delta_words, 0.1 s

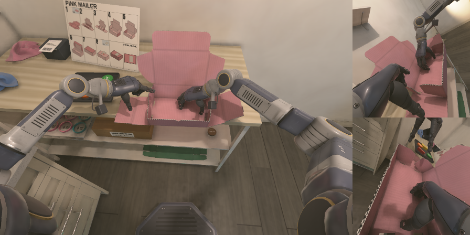R 68 579 445, -1 100 1, -93 -1 36, 78, tips 15 0 124, 21 93 125, 4 92 124, -13 94 121, -28 95 107. L -138 487 426, 31 93 20, -79 37 -49, 72, tips 15 13 123, 15 -104 124, 6 -44 75, -10 -40 67, -22 -39 60. Base. Head 0 55. Camera 596, 0 82 57, 100 0 0

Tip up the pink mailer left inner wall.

R right 2 down 14 near 2 tipnear 1 tipright 1 close 2t500503501i500500500m500501501r500500500l500501500 L left 3 up 4 near 2 cw 1t500500500i500498500m500500500r500500500l501501499 B500500500
